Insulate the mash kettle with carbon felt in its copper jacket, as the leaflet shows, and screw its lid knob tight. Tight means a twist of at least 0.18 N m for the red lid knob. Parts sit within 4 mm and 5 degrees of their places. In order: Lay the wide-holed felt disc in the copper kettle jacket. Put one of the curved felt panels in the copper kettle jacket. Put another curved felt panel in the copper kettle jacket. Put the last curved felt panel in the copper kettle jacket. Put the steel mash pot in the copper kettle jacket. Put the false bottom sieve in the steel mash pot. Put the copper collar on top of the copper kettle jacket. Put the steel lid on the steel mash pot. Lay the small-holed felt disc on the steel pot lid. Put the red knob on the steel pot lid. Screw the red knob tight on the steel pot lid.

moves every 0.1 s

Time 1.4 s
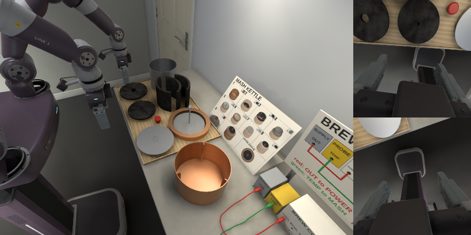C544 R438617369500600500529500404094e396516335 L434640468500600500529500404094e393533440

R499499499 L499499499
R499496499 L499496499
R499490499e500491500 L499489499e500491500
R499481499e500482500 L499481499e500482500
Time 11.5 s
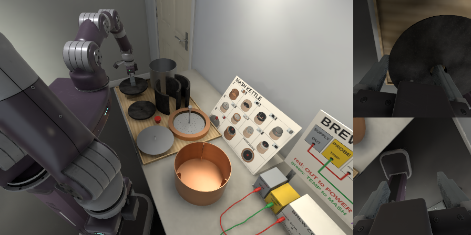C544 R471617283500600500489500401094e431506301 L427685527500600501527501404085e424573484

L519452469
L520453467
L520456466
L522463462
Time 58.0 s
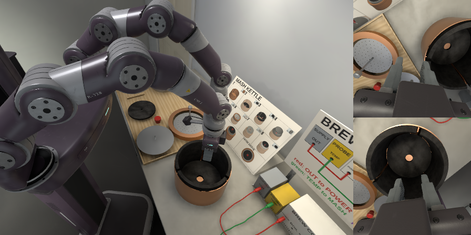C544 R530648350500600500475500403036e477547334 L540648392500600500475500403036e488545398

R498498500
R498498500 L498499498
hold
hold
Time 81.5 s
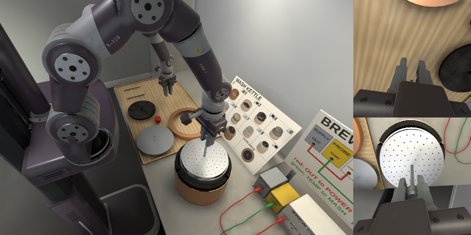C544 R528633354500600500552500415021e486521342 L489682486500600500417500444022e460565463

R499510501
R499511500
R500515500
R499522499
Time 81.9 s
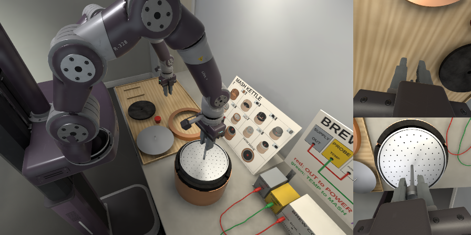C544 R528640354500600500552500415021e489524343 L489682486500600500417500444022e460565463

R499529499
R499534500
R499537500
R499539500
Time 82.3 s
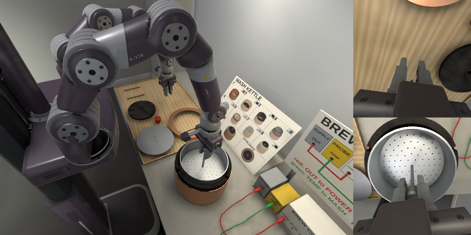C544 R528653354500600500552500415021e497534345 L489682486500600500417500444022e460565463

R499538500
R498537500
R498531499
R498522499
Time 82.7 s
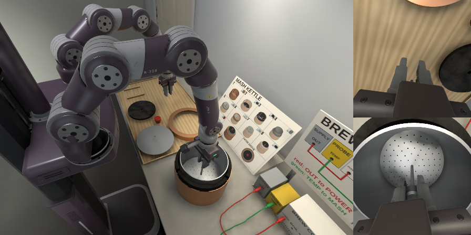C544 R528670354500600500552500415021e503547347 L489682486500600500417500444022e460565463

R498514499
R499509499
R499504499
hold
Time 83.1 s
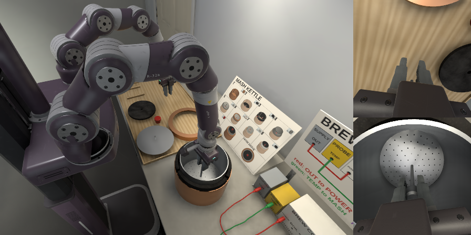C544 R528674354500600500552500415021e505551348 L489682486500600500417500444022e460565463

hold
R499501499500500500523 L505499491500500500540
R499500499 L512499482500500500540
L519499471500500500536
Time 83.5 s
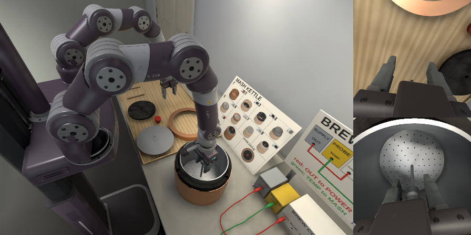C544 R528674354500600500552500415044e505551348 L492682482500600500417500444062e461565461

L522499466
L519498470
R499497500 L513498479
R499489501 L506499490
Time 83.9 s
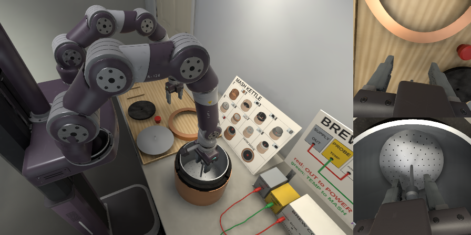C544 R528673354500600500552500415044e505550348 L499682470500600500417500444070e467565453

R499479502500499500526
R500466506500495500500
R501457511500490500500
R502457519500484500500
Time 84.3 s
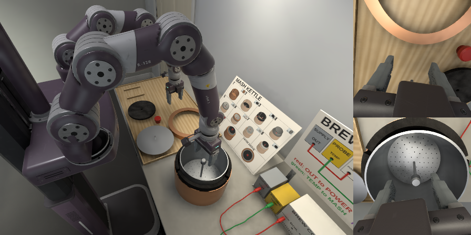C544 R529659358501600500560500420070e500540348 L499682470500600499417500444070e467565453

R504463527500478500500 L499499499
R505476532500473501500
R506488535500470501500
R506498536500469501500
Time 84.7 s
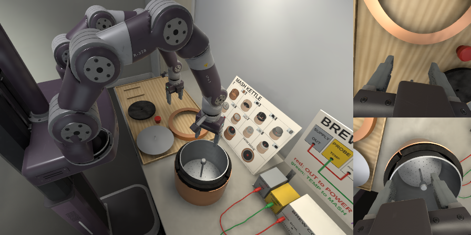C544 R531650369500600500583500445070e495535354 L499682470500600499417500444070e467565453

R506504536500470500500
R506511536500470500500
R506517536500470500500
R506524535501470499500
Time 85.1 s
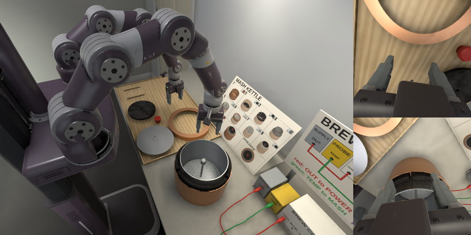C544 R535656387500600499600500492070e497542363 L499682470500600499417500444070e467565453

R506531535501470499500
R506536534501470499500
R507539533501471500500
R507538531501473499500
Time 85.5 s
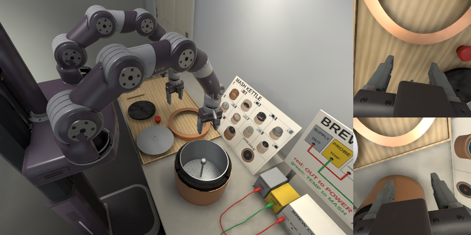C544 R538671401499600499594501534070e500559373 L499682470500600499417500444070e467565453

R506534528501476499500
R503525521501482499500
R501516513501488499500
R500508506
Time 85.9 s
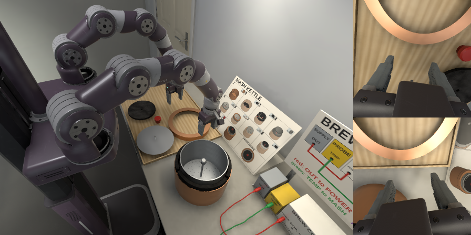C544 R540680409500600499584501554070e501574378 L499682470500600499417500444070e467565453

hold
hold
hold
R500499499
R500501499 L499500499
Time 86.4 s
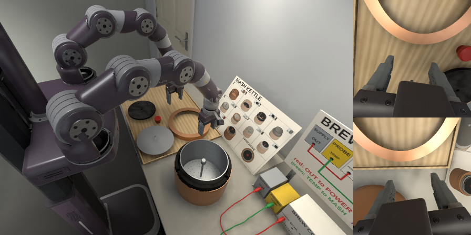C544 R540681409500600500583500555070e501575378 L499682470500600499417500444070e467565453

R499508501 L501507497
R497516503 L503515495
R497524505 L504523493
R497529505 L504527493
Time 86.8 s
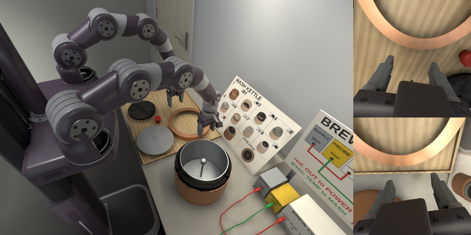C544 R539687411500600500584500555070e500581379 L500688469500600499417500444070e468571452

R497528503 L502526494
R497522502 L502521496
R497515501 L501514496
R497509502 L501509495
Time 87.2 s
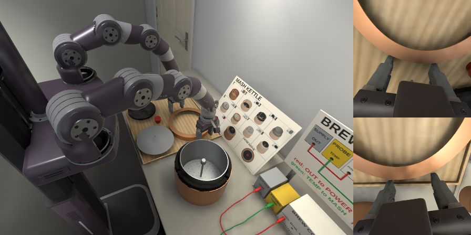C544 R539697412500600499583500555070e499592380 L502698467500600499417499444070e470580451

R496504503 L502504495
R496501503 L502501495
hold
R497499502 L501499497500500500500
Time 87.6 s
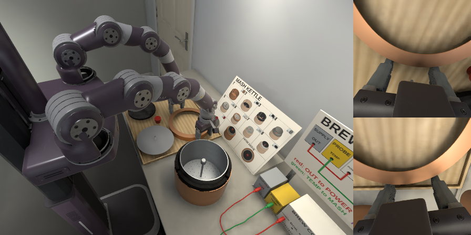C544 R538699413501600499583500555070e499594380 L502699466500600500417500444070e470582450

hold
hold
R497489502 L501489497
R497477501 L501477496
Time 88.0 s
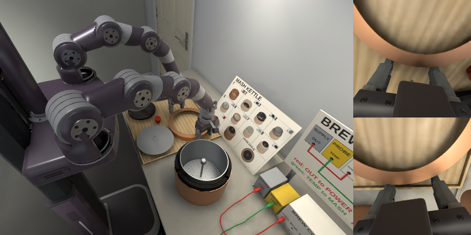C544 R538698413501600499583500555070e499593380 L502698466499600500417499445070e470580450

R499462498 L502462492
R499453491 L502452486
R500449482 L504449477
R500451473 L505452469
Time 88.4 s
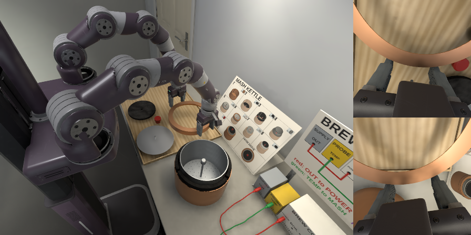C544 R539681409502600500583499555070e500573378 L502681462500600500417500444070e469563447

R501454468 L506454464
R501456466 L506454462
R501456466 L505455462
R501457466 L505457461
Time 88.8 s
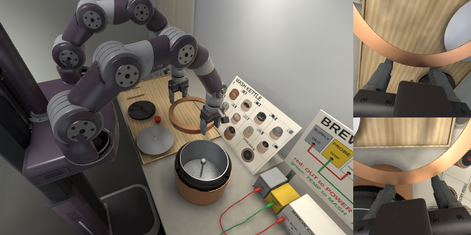C544 R540665396502600500583498555070e500553369 L504665450499600501417500444070e467547436

R501463461 L506463457
R501471456 L507471451
R502482450 L507481446
R503491447 L508489442
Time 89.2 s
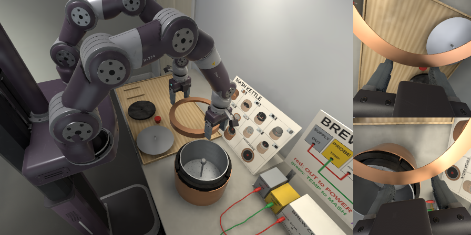C544 R542650376502600500583498555071e499540357 L506651429499600501417500444070e464538424

R503496446 L508494441
R503497446e509491469 L508495441e501500481
R502497446500500501500 L507495442
R502497446 L506495442
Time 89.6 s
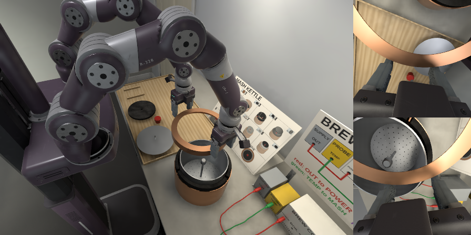C544 R544649353501600500583499556070e502536344 L508649406499600501417499444070e465538410

R501497446 L506495442
R501499448 L506497444
R501512457 L505511454
R499525470 L504525467
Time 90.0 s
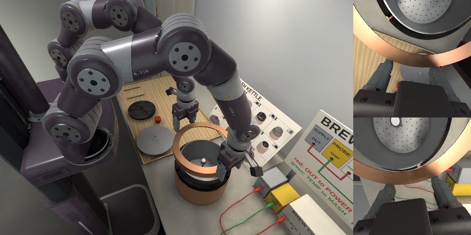C544 R546649333501600501583499556070e504537331 L509649386499600501417500444070e465542398

R498527487 L503527483
R497520498 L502519494
R496510502 L501509499
R495503502
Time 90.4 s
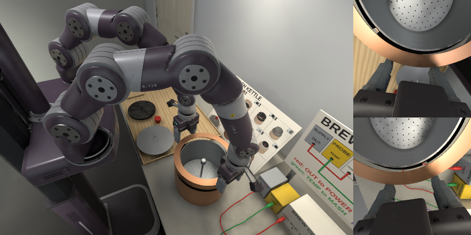C544 R547659327501600500583499556070e507544329 L510660380498600500417499444070e468549395

L500498498
hold
hold
hold
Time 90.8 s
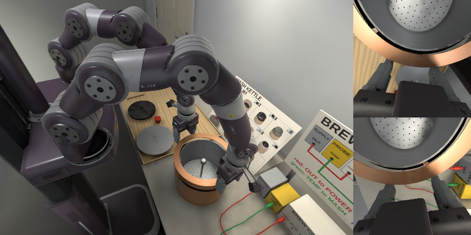C544 R546660327501600500583499556070e507544328 L510660380499600500417499444070e468549395

hold
hold
hold
R496502502 L501501499
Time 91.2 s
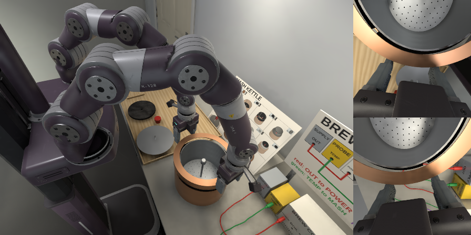C544 R546660327501600500583499556070e507544328 L510660380499600500417499444070e468549395

R495506503 L501505499
R496508503 L501507499
R496508503 L501507498
R495509502 L501508498
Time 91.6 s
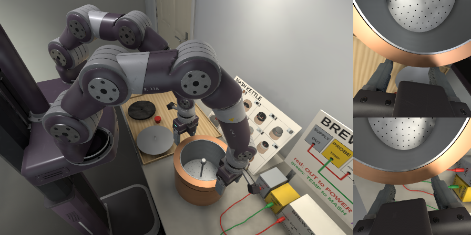C544 R546664328501600500583499556070e508546329 L510664381499600500417499444070e469552394

R495510503 L501508499
R496510503 L501507499
R496508503 L501507498
R496507502 L501506498
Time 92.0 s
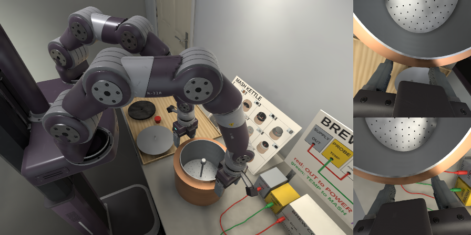C544 R546667328501600500583499556070e510550329 L510668381499600500417499444070e470555394

R496506502 L501504498
hold
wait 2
R498499500 L500498500
R499499498 L498497503
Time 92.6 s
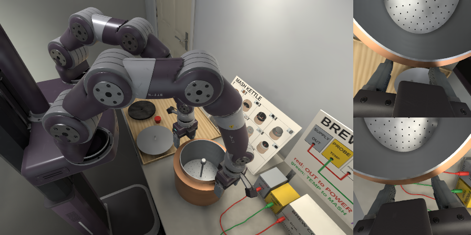C544 R546669328501600500583499556070e510551329 L510669381499600500417499444070e470556394

R501498496 L496497505
R503494495 L494496507
R501486496 L496487505
R499476500 L495478505
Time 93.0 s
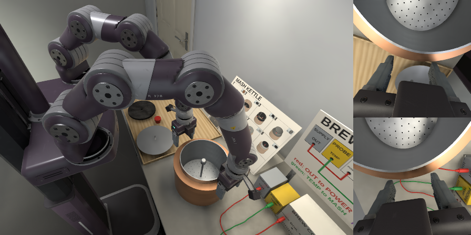C544 R547667326500600500583500556070e510550327 L509667383500600500417500444070e469553395

R492466507 L488474516500501500500
R484461516500500500464 L480478530500502500500
R473472529 L473490541500503500500
R464487539 L469503547501503500500
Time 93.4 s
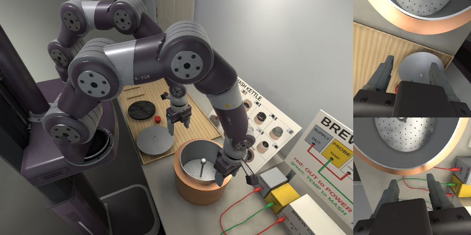C544 R542654332501600500583499555040e503537331 L502659393500600499415500447070e465543402

R460497543 L468510549501503501500
R460500544 L468511549501504501500
R460502543 L468510548500504500500
R459501543 L467510548500503500500
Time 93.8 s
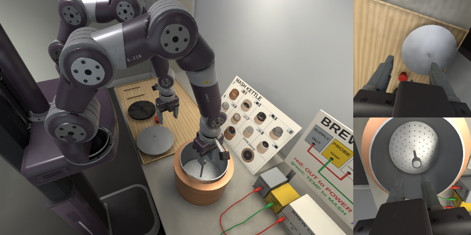C544 R526653350501600500583499555034e496533344 L490663414500600499413500451070e463541415

R458501543 L467510549501503500500
R458502543 L467510549501503500500
R459506543 L468510548501503500500
R460511542e489503520 L468510548501503501500e494506541
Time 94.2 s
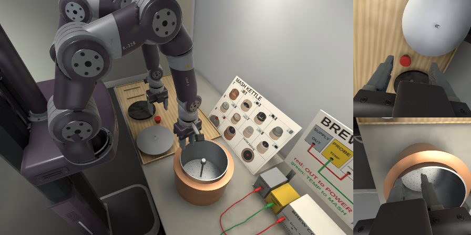C544 R510655368501600499583499555034e489532357 L477668434500600499411500455070e460543431

R461515541e484512536 L468510548501503501500e488508542
R462519540 L468510548501503500500e481510542
R463523539 L468510548501503500500
R462526538 L467510548500504500500
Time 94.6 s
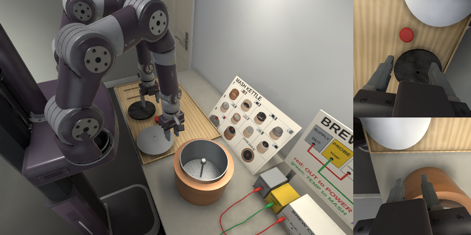C544 R495663385501600499583500555034e481538372 L464672454500600500409500459070e455546448

R463527538 L468509549500504500500
R464528538 L469509550500503500500
R466527536 L470509550500503500500
R468525532 L471509550501503500500
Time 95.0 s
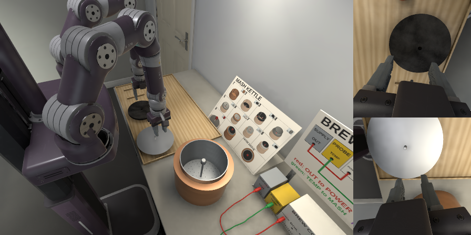C544 R482673399501600499583500555034e472549387 L452676472500600499407499463070e446550469

R475519523 L472508548501503500500
R483513515 L474507544501503500500
R492506507 L480505533
R497502501 L487502522
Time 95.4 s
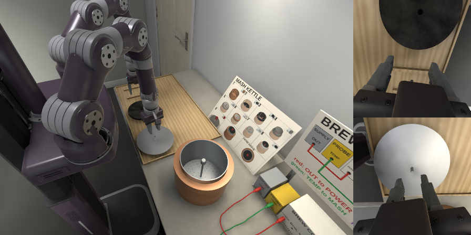C544 R473680409501600500583500555034e466555393 L440681491500600500405500468070e435554482

L494500512
hold
L499499500
L499499500500501500500
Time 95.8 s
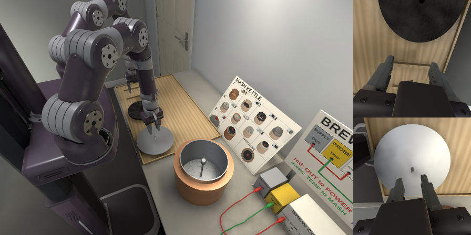C544 R473680409500600500583500555034e466555393 L438681495500600500405500468070e433555483

hold
hold
hold
hold
R500500499 L500499498
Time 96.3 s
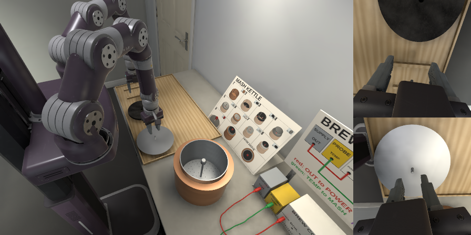C544 R473680409500600500583500555034e466555393 L438681495500600500405499468070e433555484

hold
L500499498
hold
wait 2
R500506499
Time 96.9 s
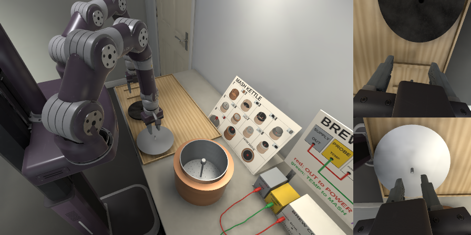C544 R473681409500600500583500555034e466555393 L439681495500600500405499468070e434555483

R500514499
R500521498
R500524499
R500522499
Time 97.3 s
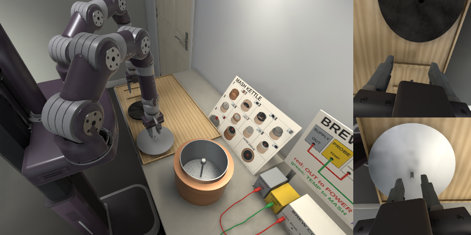C544 R473687409500600500583500555034e467563395 L439681495500600500405499468070e434555483

R500518499
R500514498
R500511498
R499506499
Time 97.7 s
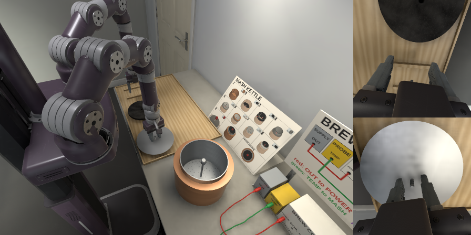C544 R474696409500600500583500555034e468570396 L439681495500600500405500468070e434555483

hold
hold
R500499499500500500466
hold
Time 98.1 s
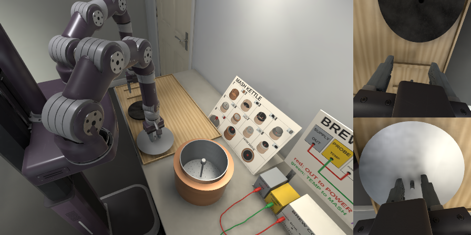C544 R473696409500600500583500555034e468570396 L439681495500600500405499468070e434555483

hold
hold
hold
hold
R500490498
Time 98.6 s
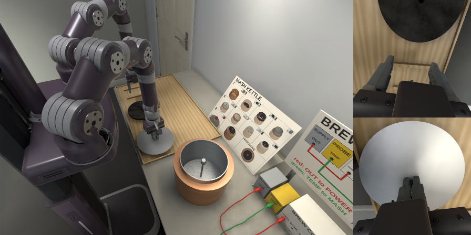C544 R473696409500600500583500555007e468570396 L439681495500600500405499468070e434555483

R501479497
R504467493
R509458489
R515454484
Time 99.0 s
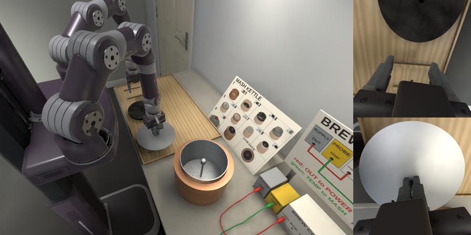C544 R476681406501600501583499555007e469558393 L439681495500600499405499468070e434555483

R519454481
R520454479
R521454479
R522455478
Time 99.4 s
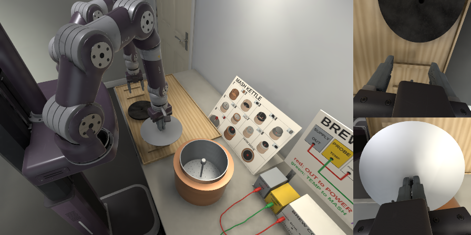C544 R485663398500600501583499556007e473541382 L439681495500600499405499468070e434555484

R523457477
R527465473
R531474468
R535486464
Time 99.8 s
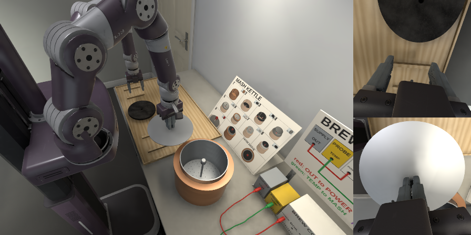C544 R496650386500600501583500556007e476529368 L439681495500600499405499468070e433555484

R538495462
R539499462
R539498462
R538498461
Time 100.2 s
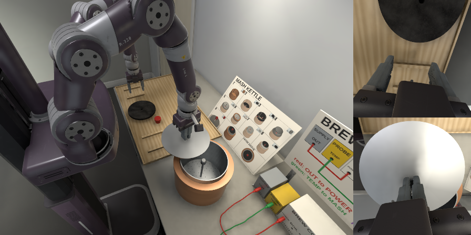C544 R510649373500600501583500556007e486528357 L439681495500600500405499468070e433555484

R538499461
R535500464
R532502468
R523506477
